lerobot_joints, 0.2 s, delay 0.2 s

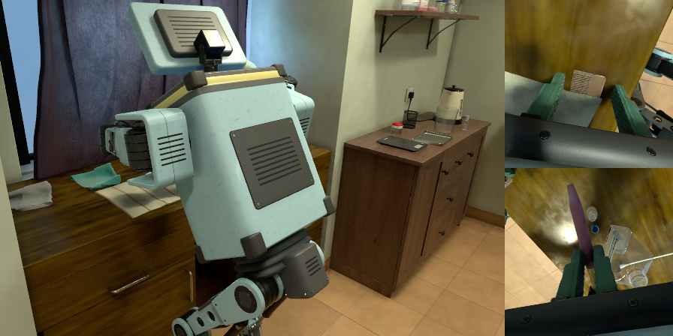R joints 131 57 -81 100 99 -106 -25, 503 -325 1023, 0 0 -100, 94 -34 0, 13. L joints 109 -10 -98 89 79 -84 10, 362 -138 781, 0 0 -100, -100 0 0, 57. Torso joints 365. Base. Camera -729 747 1399, 63 -69 -36, -73 -69 4
{"right_j1.pos": 131.0, "right_j2.pos": 56.6, "right_j3.pos": -81.3, "right_j4.pos": 100.2, "right_j5.pos": 99.2, "right_j6.pos": -106.2, "right_j7.pos": -24.8, "right_grip.pos": 12, "left_j1.pos": 108.8, "left_j2.pos": -9.6, "left_j3.pos": -98.2, "left_j4.pos": 89.3, "left_j5.pos": 79.0, "left_j6.pos": -83.6, "left_j7.pos": 10.3, "left_grip.pos": 52, "t1.pos": 365.2, "forward.pos": 0.0, "left.pos": 0.0, "turn_left.pos": 0.0}

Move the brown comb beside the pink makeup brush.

{"right_j1.pos": 131.0, "right_j2.pos": 56.6, "right_j3.pos": -81.3, "right_j4.pos": 100.2, "right_j5.pos": 99.2, "right_j6.pos": -106.2, "right_j7.pos": -24.9, "right_grip.pos": 8, "left_j1.pos": 107.9, "left_j2.pos": -9.8, "left_j3.pos": -98.9, "left_j4.pos": 88.7, "left_j5.pos": 78.1, "left_j6.pos": -82.9, "left_j7.pos": 10.2, "left_grip.pos": 52, "t1.pos": 365.3, "forward.pos": -0.2, "left.pos": -0.2, "turn_left.pos": 0.0}
